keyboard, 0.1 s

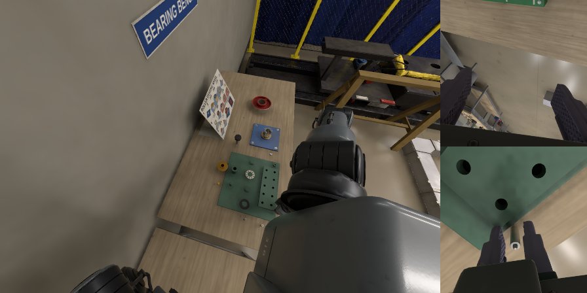R 317 862 98, 0 100 0, 74 0 68, 25. L -114 526 -222, 33 76 -56, 52 35 78, 94. Base. Head -66 60. Camera 1765, 0 87 50, 100 0 0

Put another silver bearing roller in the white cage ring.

R> x25
